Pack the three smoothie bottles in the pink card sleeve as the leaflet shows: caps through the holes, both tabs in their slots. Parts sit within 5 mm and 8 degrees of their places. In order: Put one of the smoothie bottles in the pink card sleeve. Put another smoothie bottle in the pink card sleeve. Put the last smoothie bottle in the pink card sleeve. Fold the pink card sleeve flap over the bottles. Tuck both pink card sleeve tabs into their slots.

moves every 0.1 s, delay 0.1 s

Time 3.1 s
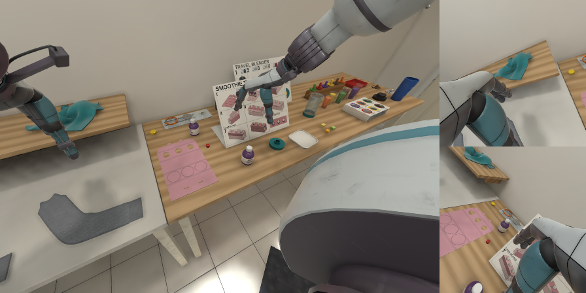C545 R531585376500600500425500566119t521487652i530630654m506630655e600445304 L402567320500600500575500434119t521513652i530370654m506370654e370573220 E451545

hold
R486502500500503500500t500503501i500497501m500496500
R464504500500509500500t500507501i500493501m500493500
R447507500500513500500t500510501i500490501m500490500
R441509500500514500500t500511500i500490500m500489500
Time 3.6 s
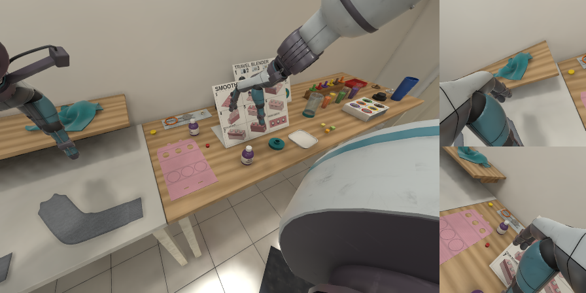C545 R519586376500600500432500573108t521494653i530622655m506623654e593445310 L402567321500600500575500434119t521513652i530370654m506370654e370573220 E451545

R441510501500514500500t500510500i500490500m500489500e484519542
R441510502501514500500t500501500i500501500m500499500e497534550
R443512506501515501500t500507501i500496500m500497500e504549559
R445514510501515501500t500503500i500499500e501560564
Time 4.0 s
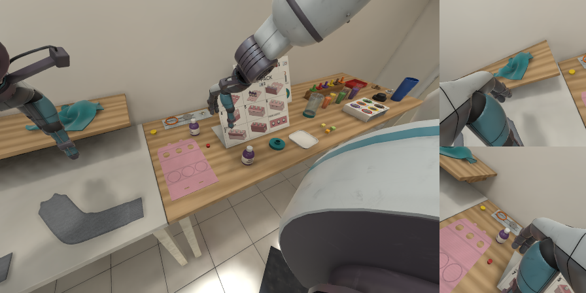C545 R495591377501600500448500585095t522501653i530616655m506616655e587456329 L402567321500600500575500434119t521513652i530370654m506370654e370573220 E451545

R449515518500515501500t500504500m500495500e495564563
R455516526500515501500t500501500i500497500m500496500e480552552
R461517533501514501500t500505500i500496500m500498500
R465519538501513501500t500501500i500499500m500499500
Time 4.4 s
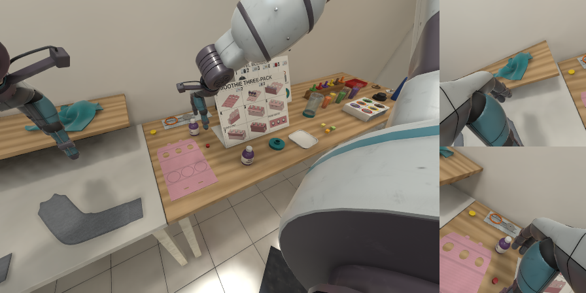C545 R477597386500600499467501594085t522506654i530611655m506611654e579475350 L402567320500600500575500434119t521513652i530370654m506370654e370573220 E451545

R469520542501513500500t500501500i500500499m500499500
R474522546501513501500t500498500i500500499
R476522547501512501500i500499500e461522519
R478523548501512501500e467529520
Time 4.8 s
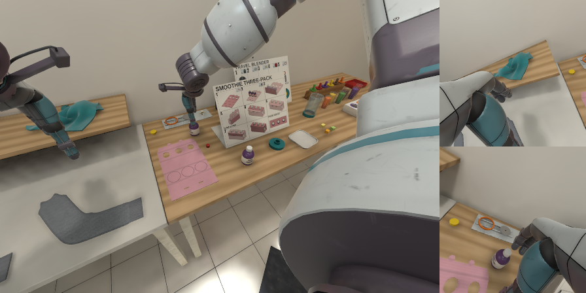C545 R466606404500600499485501599084t522506654i530611654m506610655e560481359 L402567321500600500575500434119t521513652i530370654m506370654e370573220 E451545

R483518538501510501500e473524515
R491509520e486513508
Re496503502
hold
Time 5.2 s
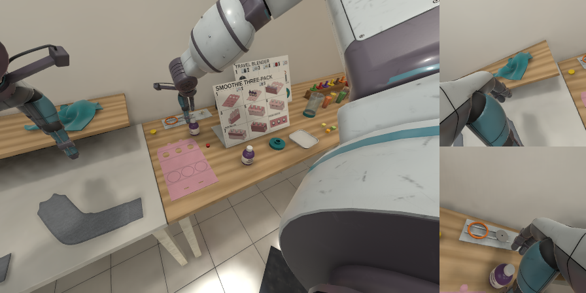C545 R461610414500600499494501600084t522506654i530610655m506610655e554487362 L402567320500600500575500434119t521513652i530370654m506370654e370573220 E451545

hold
R504514509
R506528516
R507538516
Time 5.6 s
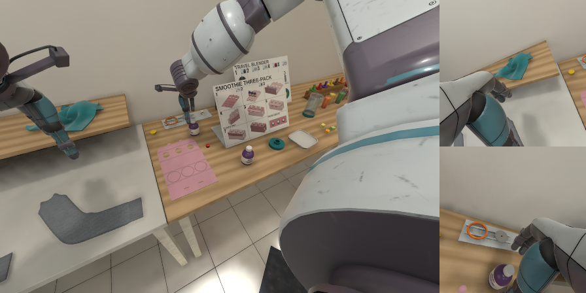C545 R462615417500600500493500600084t522506654i530610655m506610655e553491364 L402567321500600500575500434119t521513652i530370654m506370654e370573220 E451545

R505537510
R503536503
R501533499
R500528499
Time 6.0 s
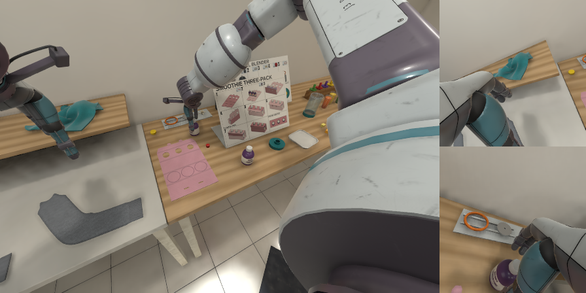C545 R464630419500600500493500600084t522506654i530610655m506610655e549499368 L402567320500600500575500434119t521513652i530370654m506370654e370573220 E451545

R500522500
R500512500
R500504500
R500499500500500500500
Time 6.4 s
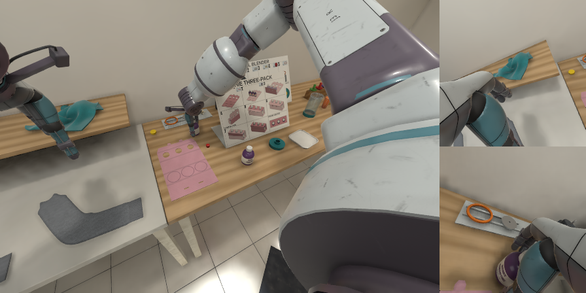C545 R464636419500600500493500600084t522506654i530610655m506610655e547502369 L402567320500600500575500434119t521513652i530370654m506370654e370573220 E451545

hold
hold
Rt500502500i500497500m500497500 L498501503501505500500e495493492
R500497500t500505500i500494500m500493500e498496498 L497502505501510501500e489485483
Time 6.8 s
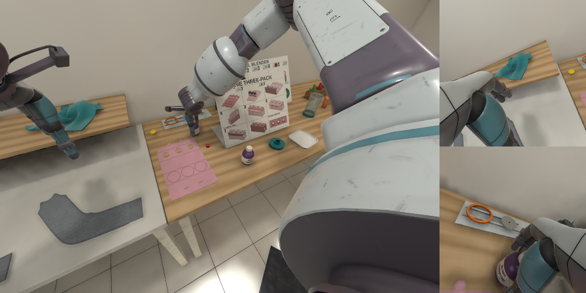C545 R464635419500600500493500600083t522506654i530610655m506610655e547502369 L402567321500600500574500433119t521514652i530370654m506370654e369572219 E451545

R500479498t500509500i500491500m500490500e505485495 L496502505502513501500e487480479
R500460494t500510500i500490500m500489500e514476491 L497502505502513500500e488482479
R500453484500497500500t500510500i500489500m500489500e521472489 L497501505502513500500e492490483
R501461471500493500500t500509500i500489500m500489500e523475488 L498501505502513500500e496499486
